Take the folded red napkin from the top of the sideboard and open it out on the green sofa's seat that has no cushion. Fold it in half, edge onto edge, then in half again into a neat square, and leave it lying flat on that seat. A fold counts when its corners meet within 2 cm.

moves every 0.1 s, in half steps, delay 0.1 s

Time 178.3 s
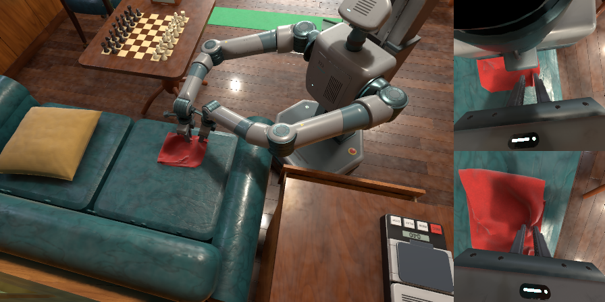C561 R439788425493600501524500597020e477713502 L457783421470595507524500597021e544700366

R485452511502500501491 L514508499
R466462526502500504500 L514512499
R445476538502500510494e499480514 L512512502
R429492548503500513500 L510512500
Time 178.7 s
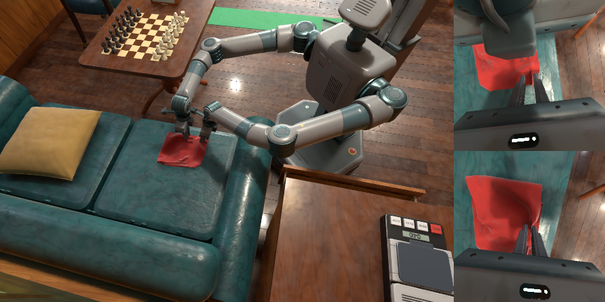C561 R435782428491600502524500597003e477710504 L459785421470595507524500597020e544701364

R424500551504500514495 L507512501
R433502546503500513500 L507510501
R448502538502500510500 L506508499
R468500523
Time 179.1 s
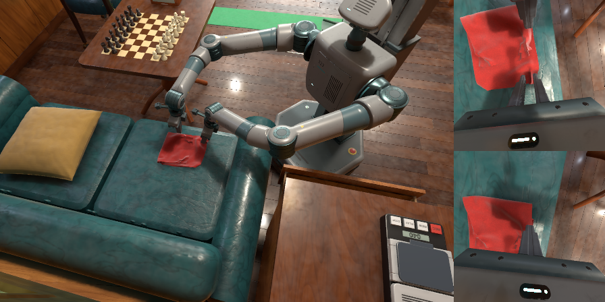C561 R424783436485599504524500597000e477709506 L460787421470595507524500597020e545702364

hold
hold
hold
hold
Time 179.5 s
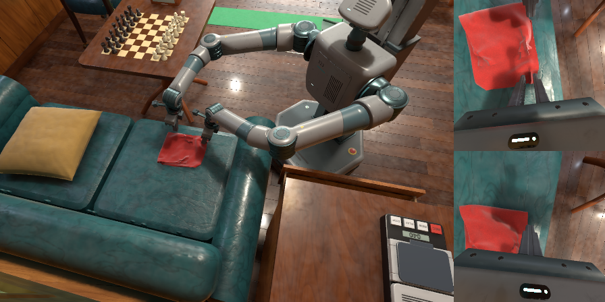C561 R422783437483599504524500597000e477709507 L460787421470595507524500597020e545702364

hold
L503502500
L503510500
L503518500
L500522500
L500518500
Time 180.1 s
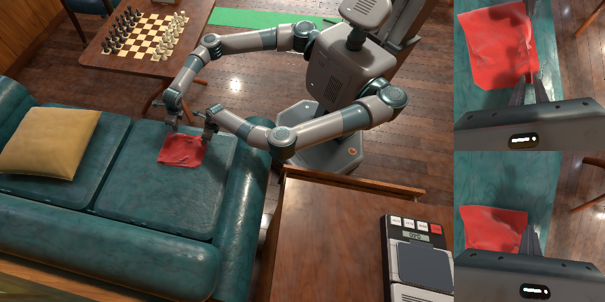C561 R422783437483599504524500597000e477709507 L460789421470595507524500597020e545704364

L501514498
hold
L503502500
hold
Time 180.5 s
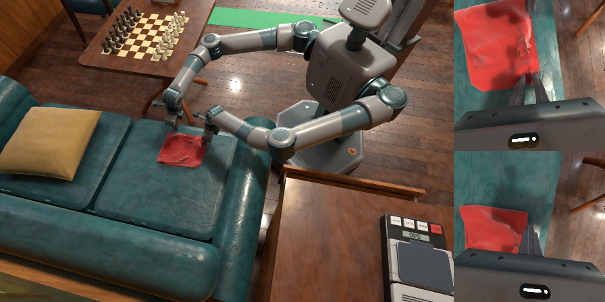C561 R422783437483599504524500597000e477709507 L460791421470595507524500597020e545705365

L503502500500500500490
L503502500500500500490
hold
hold
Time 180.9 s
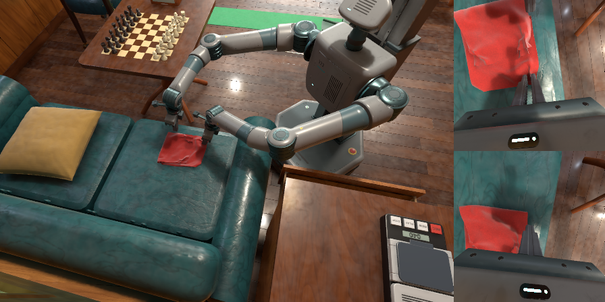C561 R422783437483599504524500597000e477709507 L460791421470595507524500597010e545705365

L501502498500500500496
hold
hold
hold
L503502497500500500495
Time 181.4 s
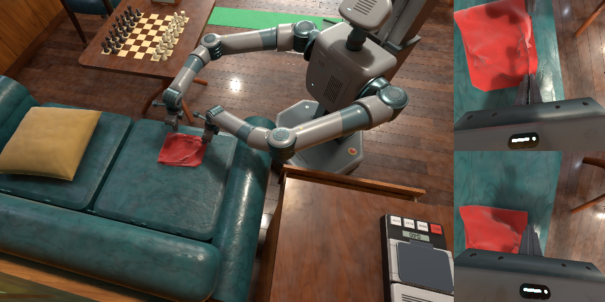C561 R422783437483599504524500597000e477709507 L460791421470595508524500597004e545705365

hold
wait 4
R502500501 L501500498
R500504503 L501494498
R499510504 L497488500
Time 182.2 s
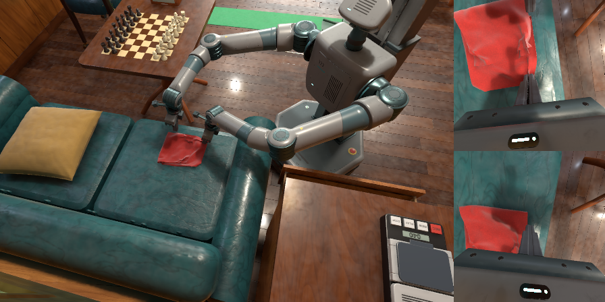C561 R422783437483599504524500597000e477709507 L460791421470595508524500597002e545705364

R498516506 L492480501
R499518504 L486480501
R499518504 L480490502
R499516502 L482500503
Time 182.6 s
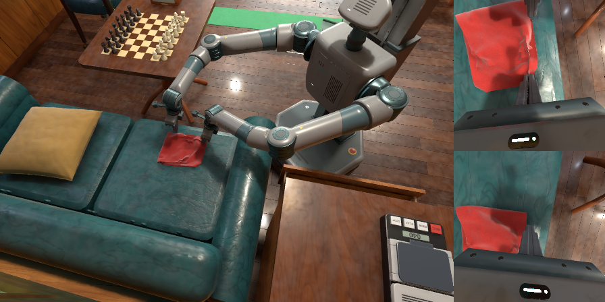C561 R421786438483599504524500597000e477710507 L458789421470595508524500597002e544705366

R500512500 L487508503e491506524
L494508501499500502500e494504516
L498504499
hold
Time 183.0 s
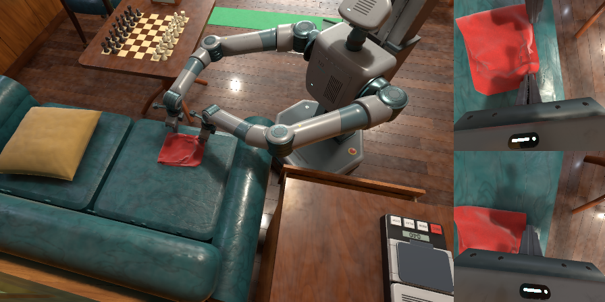C561 R421788438483599504524500597000e477711507 L456790422470595507524500597002e543705368

hold
hold
hold
R501500498
R501502498 L502500501
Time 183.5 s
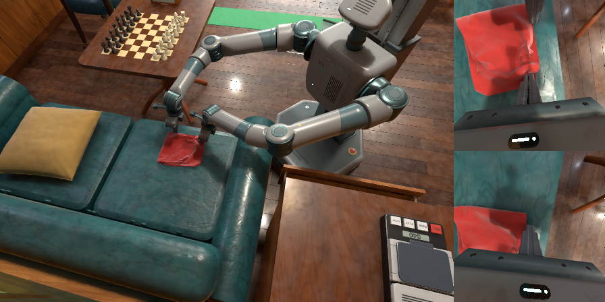C561 R421788438483599504524500597000e477711507 L456790422470595507524500597002e543705368

R501508498 L502502501
R501510498 L503504500
R501512498 L501504498
R501508498
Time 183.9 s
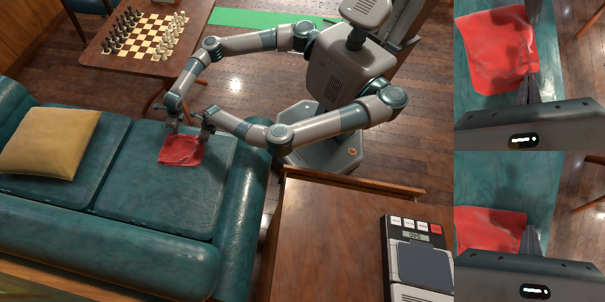C561 R421790438483599504524500597000e477712506 L456791422470595507524500597002e543705368

R501506498
hold
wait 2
R497498500
R494498501
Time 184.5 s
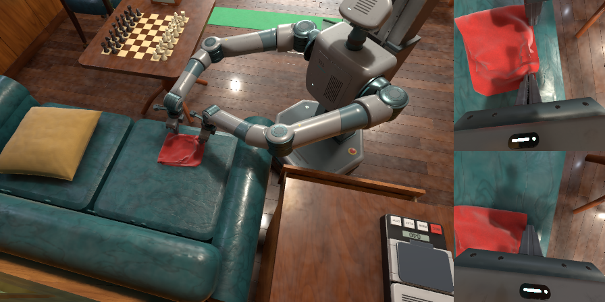C561 R421791438483599504524500597000e477713506 L456791422470595507524500597002e543705368

R487498503
R485498503
R481498505
R481498505
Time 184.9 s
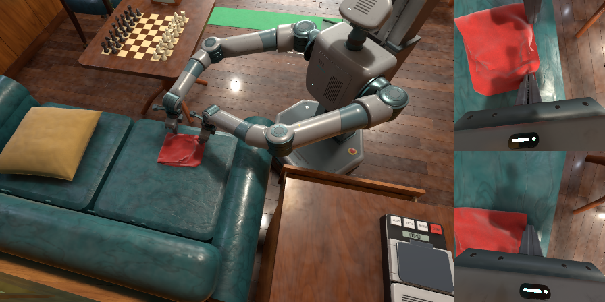C561 R418791438484599504524500597000e477713505 L456791422470595507524500597002e543705368

R483498504
R486498504
hold
hold
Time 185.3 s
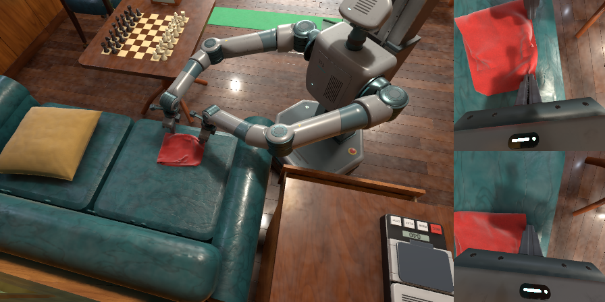C561 R416791439484599504524500597000e477713504 L456791422470595507524500597002e543705368

hold
hold
L503498500
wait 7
L503498500500500500512
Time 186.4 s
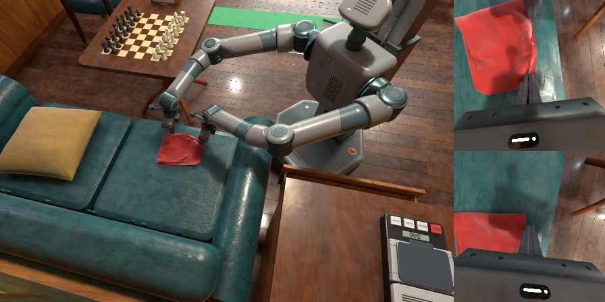C561 R415791439483599504524500597000e477713504 L456791422470595507524500597002e543705368

hold
hold
L500498500
L500498500500500500504
hold
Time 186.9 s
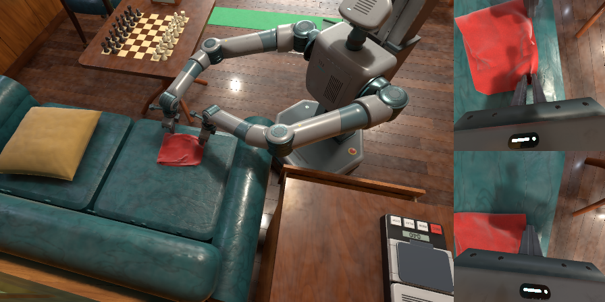C561 R415791439483599504524500597000e477713504 L456791422470595507524500597018e543705368

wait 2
R502496501 L503496500
R502488501 L503488500
R503476500 L503478497
R503462500 L502460494500498500500
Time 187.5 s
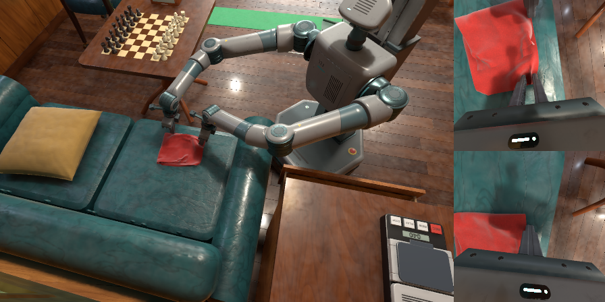C561 R415791439483599504524500597000e477712504 L456790422470595507524500597018e543705368

R505452497502500501510 L499448489500494500500
R514452493502500501507 L488448474503484500500
R523458485 L475454461504472501500
R531466481500500500500 L463464444506462499500
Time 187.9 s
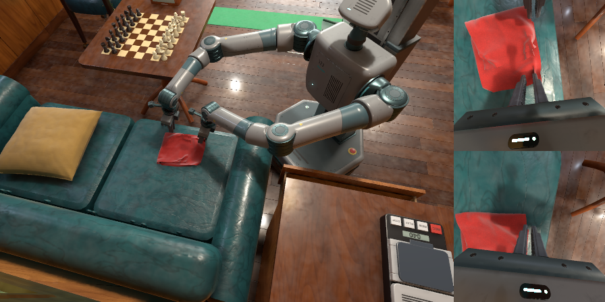C561 R416784438483598504524500597004e477709505 L455783420470595506519500598018e544701367

R535472477500500500509 L457470439506456499503
R538476476 L452476435507452501500e495494522
R542482475500500500505 L451484434506452502500e491500529
R546488473 L447492436505452507500
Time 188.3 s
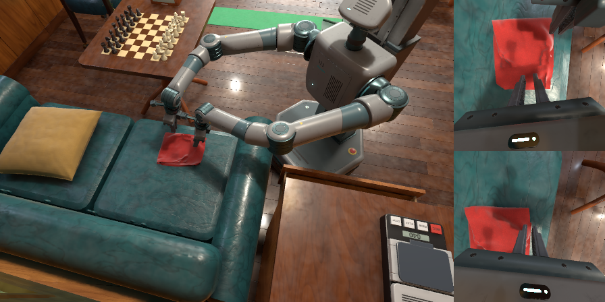C561 R422780435483598505524500597017e477707505 L448779410469595502496496600021e543699369

R548496470500500500504 L444500439504452508500
R551498469 L442504439504452511500
R550498471 L445506441504454511500
R543500476 L454506449505460509500
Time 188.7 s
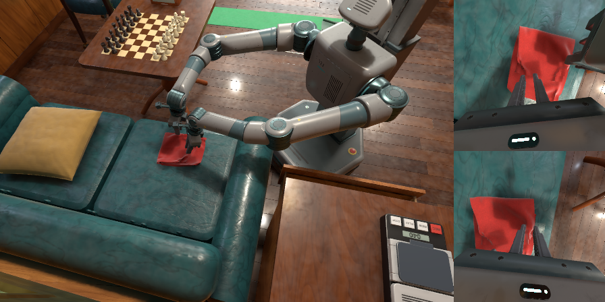C561 R429779430482598504524500597021e477707504 L439779400466594496470493595021e541702376

R534500481 L465504461504470508500
R531498481 L476502462502476501500
hold
hold
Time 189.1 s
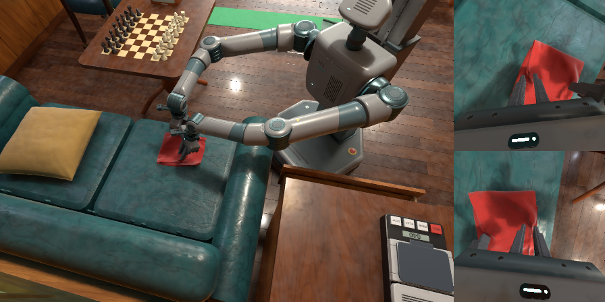C561 R434780427488599506528497596021e477708502 L432780391459591493457488590021e541704376

hold
R505496491 L506498505
L507498504
hold
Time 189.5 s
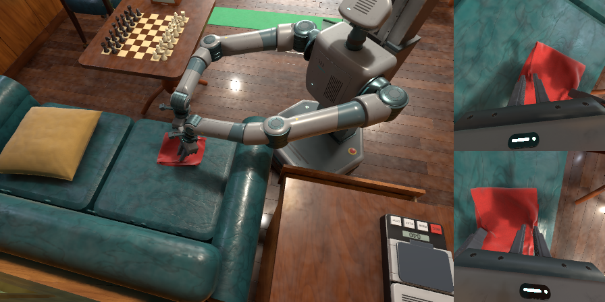C561 R433780428486599503527501596021e477708504 L432780393460592495456486589021e541705377

R507498495499494507500
R505498497495494509500
R506500499485494511500
R504502501476494514500
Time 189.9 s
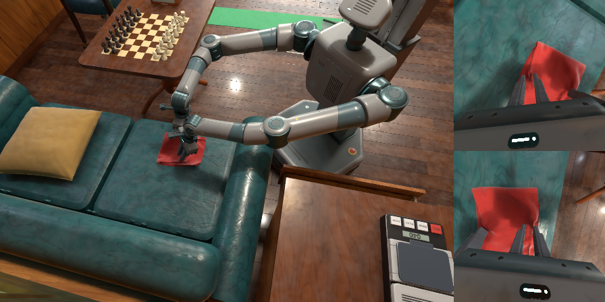C561 R434780428485599501526503596021e477709507 L432780393461592494456487589021e541705378

R505504504466496516500
R504502508462498515500
R502500510463500514500
R502500507470498509500
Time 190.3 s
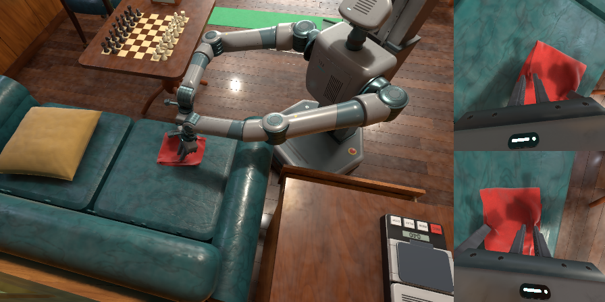C561 R434781428478596483524522595021e479712521 L432780394463593492455489588021e540705382

R502498504479498506500
R502498501487500503500
R502498501494500501500
hold
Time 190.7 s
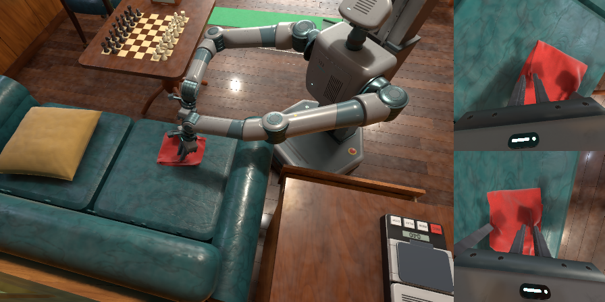C561 R435781429475593472523534591021e481714528 L432780394463593492454490588021e540705382

hold
hold
R507500495508502506500 L506494487504502501500
R512506489516504508497 L507490472509502502500
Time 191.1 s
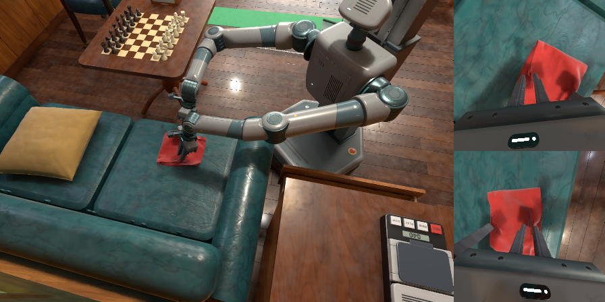C561 R435781429475593472523534591021e481714528 L432780394463593492454490588021e540705382

R518516481528504510500 L511486455512502502500
R518524478541504507500 L514486449513502503500
R514530480547504503500 L515490453512502502500
R511530483547502497500 L515494460
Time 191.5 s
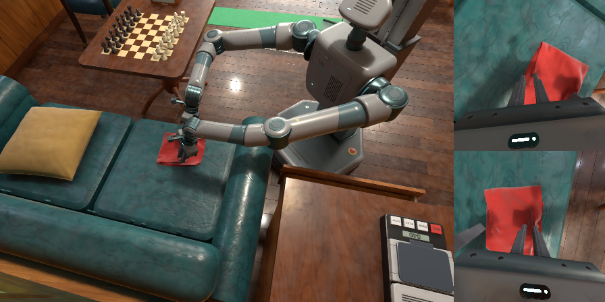C561 R437784427471595486523521595018e478714515 L434779388462593497455484588021e543704371

R507528488538502495500 L512496473506502499500
R507526495525500495500 L508496484
R504522498
R503516500506500499500
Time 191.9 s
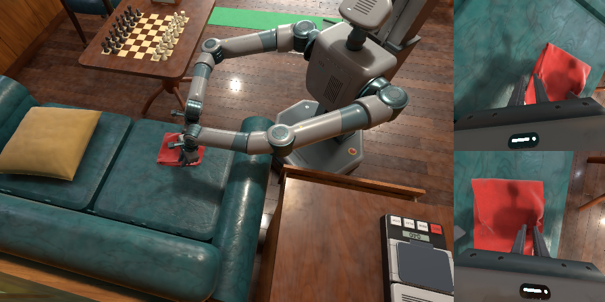C561 R438789425473596505524501597018e478714503 L435778383463593501456482588021e544705367

hold
L503498500
hold
hold
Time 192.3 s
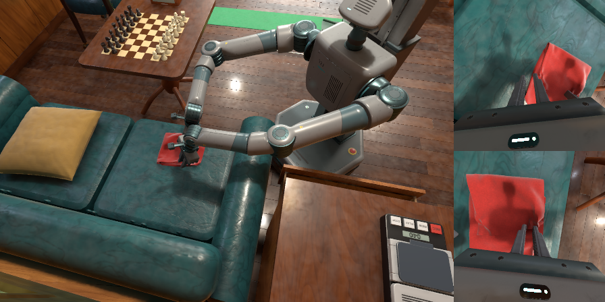C561 R438791425473596507524500597018e478715502 L435778383463593501456482588021e544705367

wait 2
R501502498e500496497
R501502498500500500491
R501502498500500500491
hold
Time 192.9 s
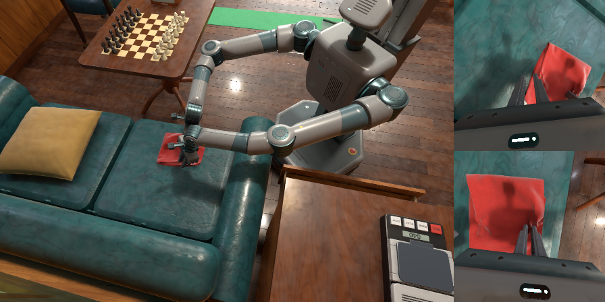C561 R438791425473596507524500597008e478714501 L435778383463593501456482588021e544705367

R501502498500500500503
hold
R502502501500500500495
hold
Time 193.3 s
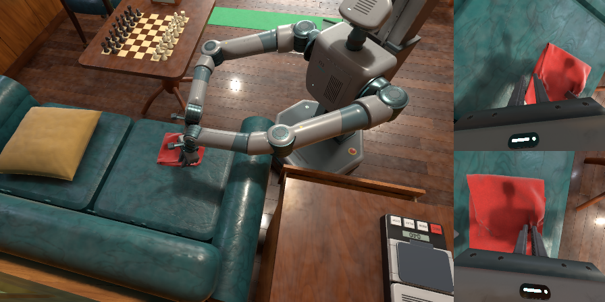C561 R438791424473596507524499597007e478714501 L435778383463593501456482588021e544705367

hold
R502502501499500502504
R502502501500500500495
hold
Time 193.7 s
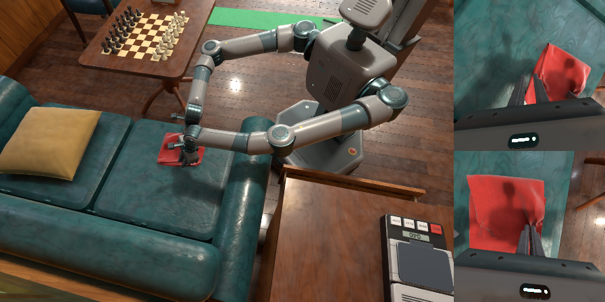C561 R438791425473596507524500597002e477714501 L435778383463593501456482588021e544705367

R502502501500500500500
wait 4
R502498501
R502494501
R502484501
R501476498
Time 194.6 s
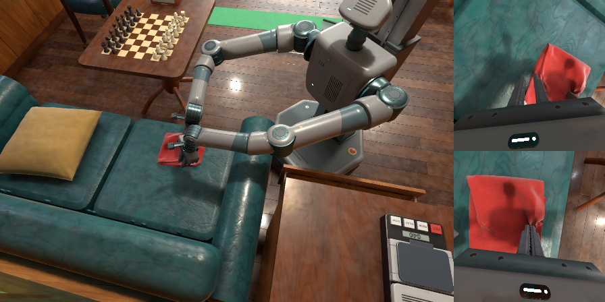C561 R438790425473596507524500597002e477714502 L435778383463593501456482588021e544705367

R501476498493500499500
R504484498487500500500
R503492500474498500500
R504494498466498500500
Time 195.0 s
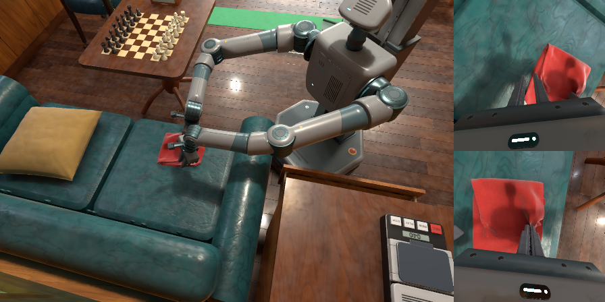C561 R438788424473596503524504597002e477713505 L435778383463593501456482588021e544705367

R504492501457498501500
R506488499455498502500
R506490499455498502500
R505488497455498502500
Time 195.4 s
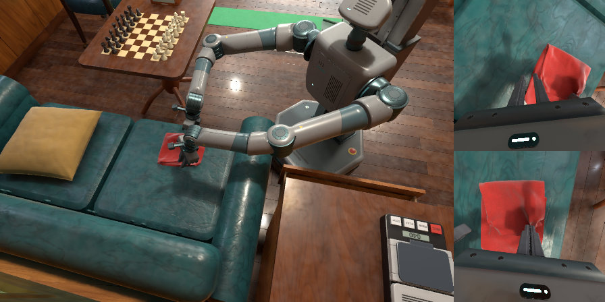C561 R438787425472594482523525594002e480716520 L435778383463593501456482588021e544705367

R504490498462498502500
R506490499470498501500
R503492500482498500500 L501500508499500502500e497498513
L499506517495498503503
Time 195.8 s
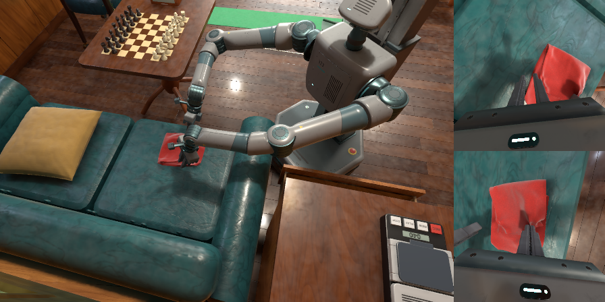C561 R439786424472589463522543588002e483719531 L435778383463593501456482588021e544705367

L493512533489498504500
L490518544486496504500
L486526548486498504500
L487530544489498504500
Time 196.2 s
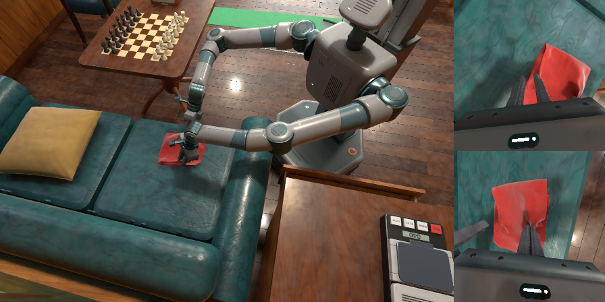C561 R439786424472588461521545587002e483719532 L434781388461592495455486588024e542705374

L490528534
L494524523
L498514512
hold
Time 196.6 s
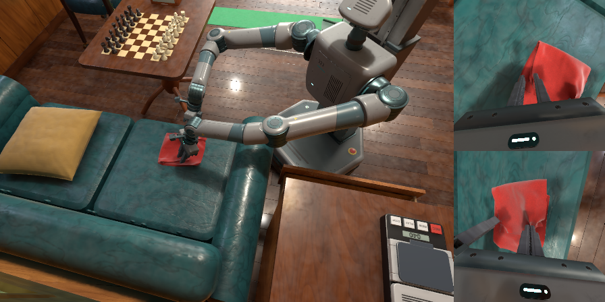C561 R439786424472588461521545587002e483719531 L431785393460591492455488589024e541709382

hold
hold
L503504500
L500512500
L500518500
